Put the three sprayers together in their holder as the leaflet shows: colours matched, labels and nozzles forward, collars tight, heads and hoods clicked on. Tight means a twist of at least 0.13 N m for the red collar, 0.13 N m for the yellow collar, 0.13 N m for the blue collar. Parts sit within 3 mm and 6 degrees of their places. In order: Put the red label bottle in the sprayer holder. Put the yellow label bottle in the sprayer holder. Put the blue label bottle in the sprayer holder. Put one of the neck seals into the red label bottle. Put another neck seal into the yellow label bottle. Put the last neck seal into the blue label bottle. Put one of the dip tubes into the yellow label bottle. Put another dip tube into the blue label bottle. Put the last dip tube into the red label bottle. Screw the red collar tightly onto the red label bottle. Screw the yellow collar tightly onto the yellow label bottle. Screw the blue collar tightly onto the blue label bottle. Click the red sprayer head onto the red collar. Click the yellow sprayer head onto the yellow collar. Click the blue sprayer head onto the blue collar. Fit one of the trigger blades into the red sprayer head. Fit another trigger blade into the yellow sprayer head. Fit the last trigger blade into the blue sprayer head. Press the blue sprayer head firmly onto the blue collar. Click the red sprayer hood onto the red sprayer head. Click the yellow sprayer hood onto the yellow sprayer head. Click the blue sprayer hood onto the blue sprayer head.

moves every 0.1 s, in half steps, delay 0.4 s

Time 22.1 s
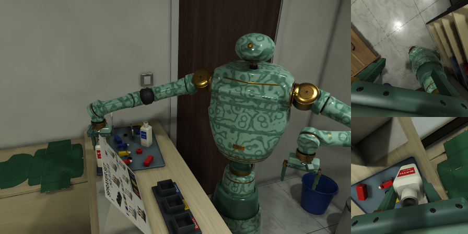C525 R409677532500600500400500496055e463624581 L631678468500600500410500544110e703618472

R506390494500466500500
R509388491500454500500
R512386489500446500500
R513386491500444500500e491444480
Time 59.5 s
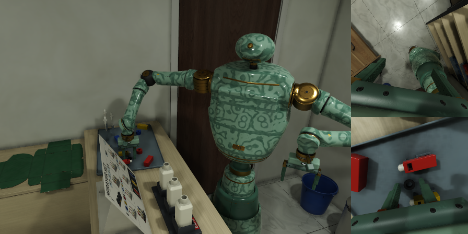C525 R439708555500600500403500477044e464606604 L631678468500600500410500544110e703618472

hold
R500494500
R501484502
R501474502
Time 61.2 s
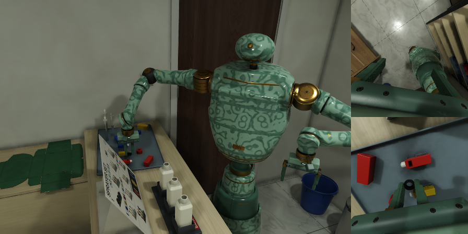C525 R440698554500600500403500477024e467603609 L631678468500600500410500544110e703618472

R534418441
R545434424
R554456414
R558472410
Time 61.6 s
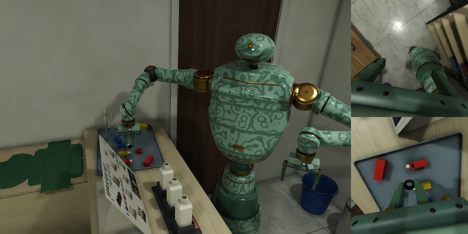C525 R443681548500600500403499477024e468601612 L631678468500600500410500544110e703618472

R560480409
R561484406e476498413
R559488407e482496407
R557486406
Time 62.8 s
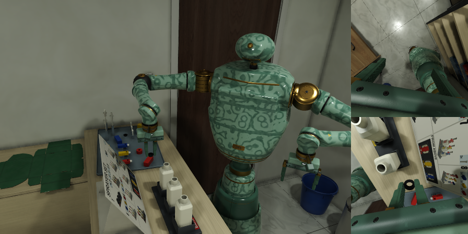C525 R477663492500600501403500477024e461601559 L631678468500600500410500544110e703618472

R554500406
R554498406
R557496406
R557496408
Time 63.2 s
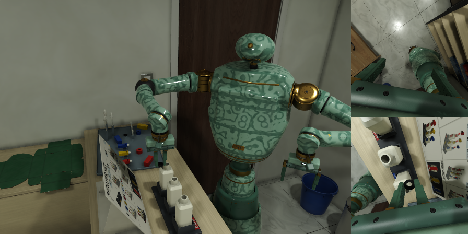C525 R489662472500600501403500477024e469601538 L631678468500600500410500544110e703618472

R553496417
R545500428
R530510450
R519520467
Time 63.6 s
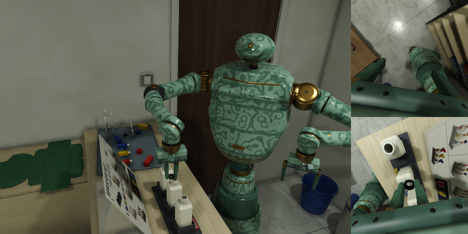C525 R501662453500600502403501477024e484602519 L631678468500600500410500544110e703618472

R507524483
R501520493
R499512498
hold
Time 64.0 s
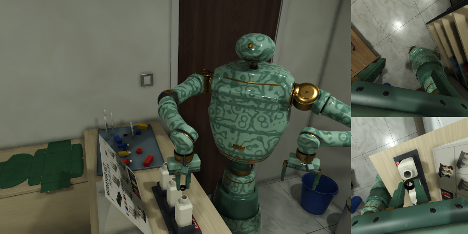C525 R510663439500600501403500477024e497604509 L631678468500600500410500544110e703618472

R499500503
hold
hold
hold
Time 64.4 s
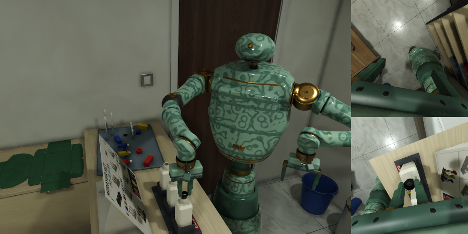C525 R511666437500600500403500477024e498606508 L631678468500600500410500544110e703618472

hold
hold
R499500503
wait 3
R500504500
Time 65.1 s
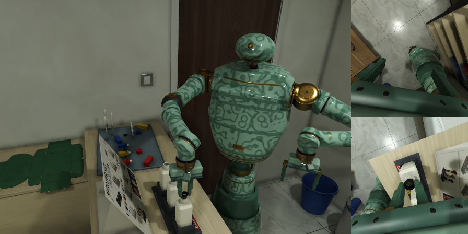C525 R511666437500600500403500477024e498606509 L631678468500600500410500544110e703618472

R498510501
R498512501
R501510502
R503508501
R503510501
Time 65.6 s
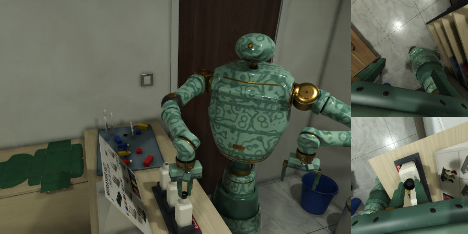C525 R511667438500600501403500477024e498606509 L631678468500600500410500544110e703618472

hold
hold
hold
R498502501500500500519
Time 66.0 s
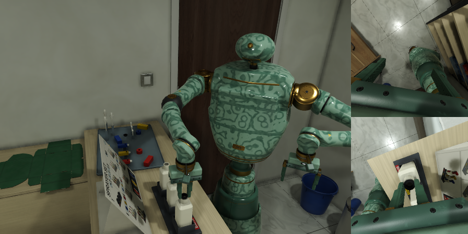C525 R511669438500600500403500477024e498607509 L631678468500600500410500544110e703618472

hold
hold
hold
R501496502
R501492502
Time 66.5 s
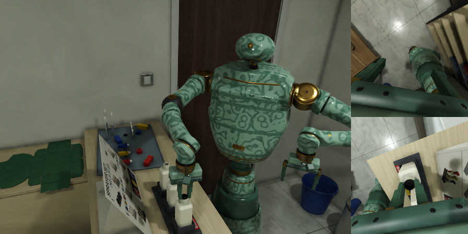C525 R511670438500600501403500477038e498608509 L631678468500600500410500544110e703618472

R500492500
hold
hold
hold
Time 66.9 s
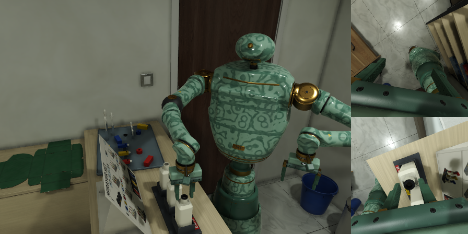C525 R511669438500600501403500477043e498607509 L631678468500600500410500544110e703618472

R501482502
R498468508500502500504e486474508
R487470527500512500500
R477480551500520500500
R464484576500528500497
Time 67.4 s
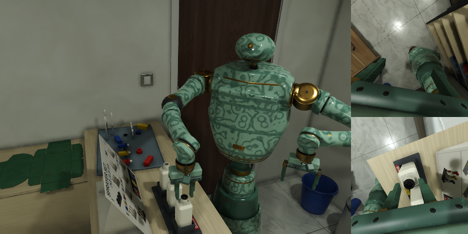C525 R511669438500600501403500477043e498607509 L631678468500600500410500544110e703618472

R454486597500536500500
R448494607502538499500
R447498605501540497500
R447500605502540499500
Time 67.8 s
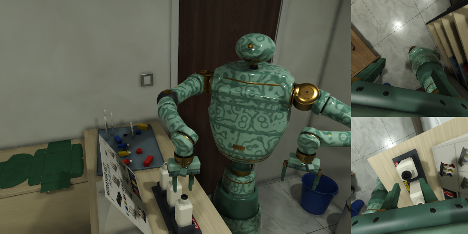C525 R507663445500600500401500487047e486601517 L631678468500600500410500544110e703618472

R451500603502540499500
R454502604502540499500
R453502607502540499500
R450504606502540499500
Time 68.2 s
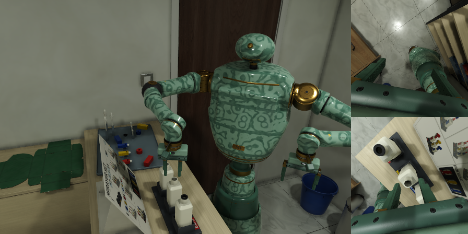C525 R495662469500600499402500519044e470598537 L631678468500600500410500544110e703618472

R451506603502540499500
R453508602502538499500
R453508602502538499500
R451514603503540501500
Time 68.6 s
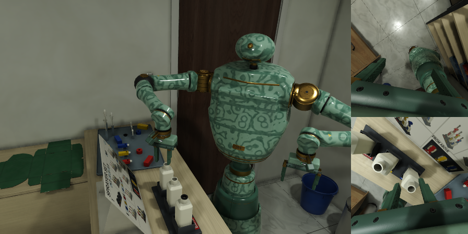C525 R486662488500600499409500542044e461597559 L631678468500600500410500544110e703618472

R451518603503540501500
R453520602502540499500
R453518602502538499500
R451516603502534499500
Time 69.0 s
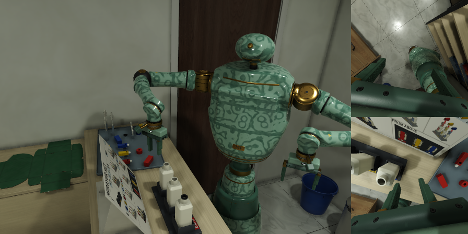C525 R476664509500600499425501566044e459599582 L631678468500600500410500544110e703618472

R449514604501528502500
R449514604501518502500
R451516603502510499500e551516582 Le500500500
R451516603e552516576
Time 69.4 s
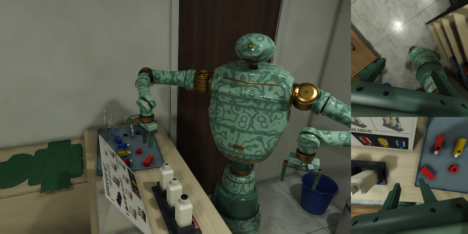C525 R466668531501600500446501584044e465602605 L631678468500600500410500544110e703618472

R454516604501502502500e556518567
R452518605e554514559
R453518602e548514547
R449518604e547514541
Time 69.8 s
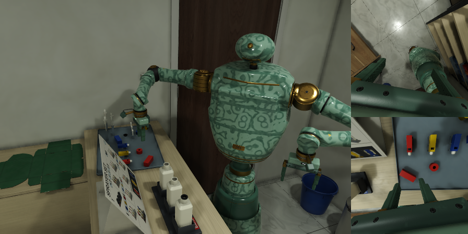C525 R455671553501600499457501590044e475605624 L631678468500600500410500544110e703618472

R450516606e540514533
R450516606e534512525
R450518606e528516519
R449518604e523520513
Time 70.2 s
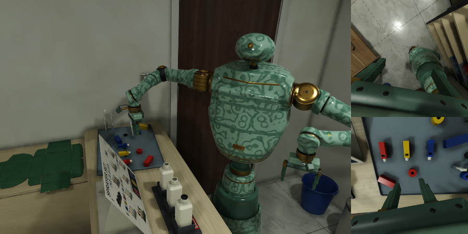C525 R445675575500600499457501590044e486608635 L631678468500600500410500544110e703618472

R451516603e512520505
R453520602e504518500
R457530598e500520496
R465556575e491530487
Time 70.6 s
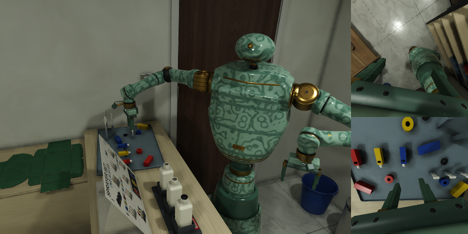C525 R434679597500600499457501590044e493612639 L631678468500600500410500544110e703618472

R476578549e488536482
R485580524e484536479
R492568506e485530481
R496548497e492524486
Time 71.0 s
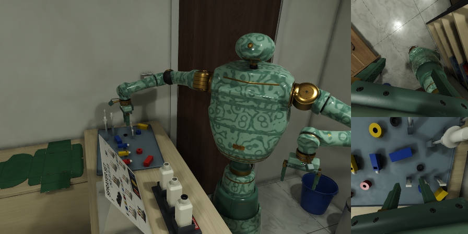C525 R425685618501600499457501590044e493617638 L631678468500600500410500544110e703618472

R498526496
R499512498
hold
hold
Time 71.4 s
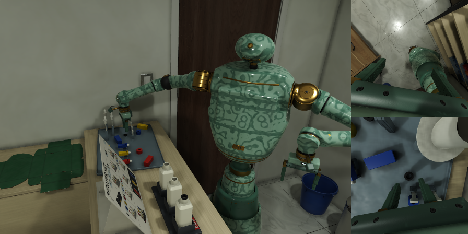C525 R423701623501600500457501590044e490623634 L631678468500600500410500544110e703618472

hold
hold
hold
hold
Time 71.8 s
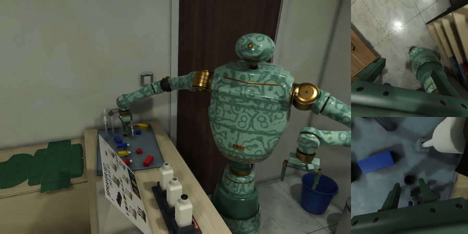C525 R422703622500600500457500590044e490624634 L631678468500600500410500544110e703618472

hold
R497512499
R495524498
R495522498
R496516497
R499508498
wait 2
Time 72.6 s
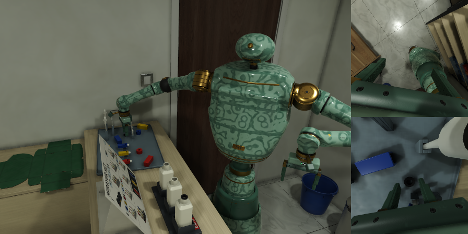C525 R422706622500600500457500590044e489625632 L631678468500600500410500544110e703618472

R500500500500500500460
R500500500500500500460
R500498500500500500465
hold
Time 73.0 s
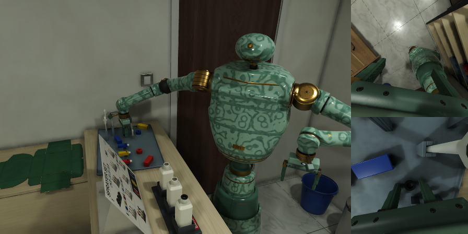C525 R421708622500600500457500590044e488626631 L631678468500600500410500544110e703618472

hold
R500490500
R500480500
R501472502
R500470500
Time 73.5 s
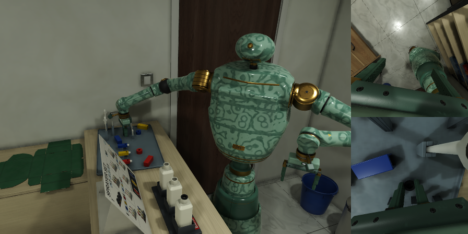C525 R421708622500600500457500590024e488626631 L631678468500600500410500544110e703618472

R500476500
R502484499
hold
hold
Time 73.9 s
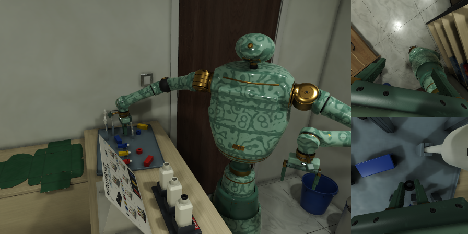C525 R421704622500600500457500590024e489623633 L631678468500600500410500544110e703618472

hold
hold
R503482501
R504460500
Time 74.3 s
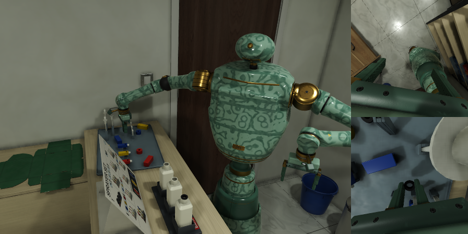C525 R422701622500600500457500590024e489622634 L631678468500600500410500544110e703618472

R507434496e509474518
R510420485e512472518
R522428461e511474517
R534446432
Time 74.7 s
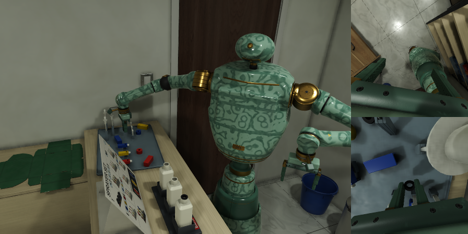C525 R422697622500600500457500590024e490620635 L631678468500600500410500544110e703618472

R543464411
R548474399e496478502
R553480395e488482495
R553482395e480486488
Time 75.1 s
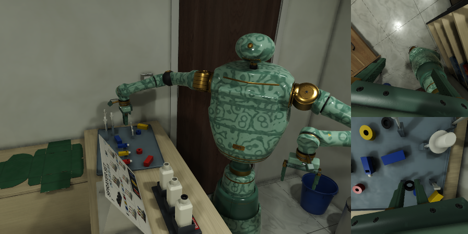C525 R426683614499600500457499590024e493614639 L631678468500600500410500544110e703618472

R552482398e475488484
R551480396e467486477
R550482398e462484471
R550484398e455484463
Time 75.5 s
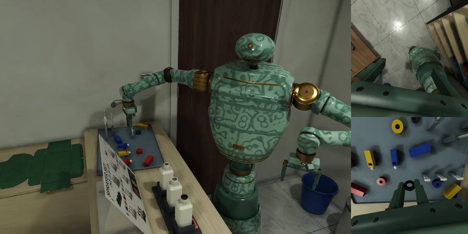C525 R436678593499600501458499591024e491610639 L631678468500600500410500544110e703618472

R551486400e451486456
R553484399e449488448
R553484399e447488440
R550482398e446488429
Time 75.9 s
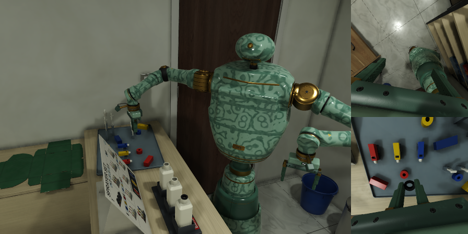C525 R447674572499600501458499591024e484607633 L631678468500600500410500544110e703618472

R547482400499500498500
R547482398
R549482401
R550480403
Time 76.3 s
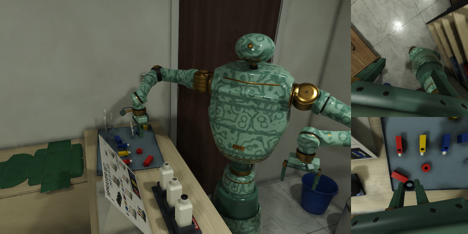C525 R459670548500600500458499591024e473604620 L631678468500600500410500544110e703618472

R550480403
R548478399
R547482402
R548486399e492480387
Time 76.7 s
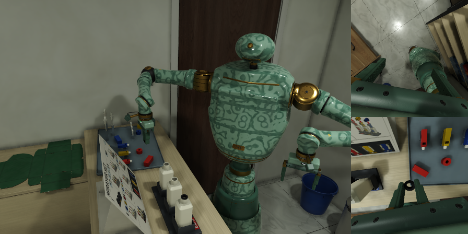C525 R468667530500600501458499591024e463601600 L631678468500600500410500544110e703618472

R548488399
R552488398
R553492399
R552496402
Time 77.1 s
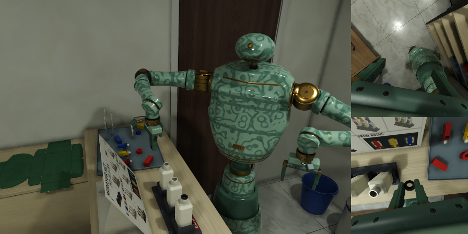C525 R479664508500600501458499591024e459598577 L631678468500600500410500544110e703618472

R550498403
R549498406
R546498412
R538498423
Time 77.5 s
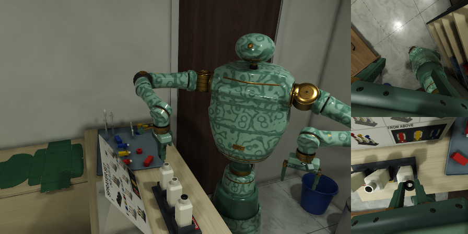C525 R490662487500600501458499591024e463595552 L631678468500600500410500544110e703618472

R526506443
R516516462
R504522482
R500522496
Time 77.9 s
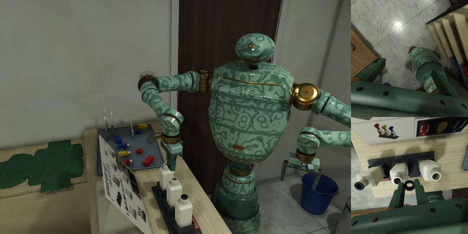C525 R500662468500600501458499591024e472595534 L631678468500600500410500544110e703618472

R498512501
hold
hold
hold
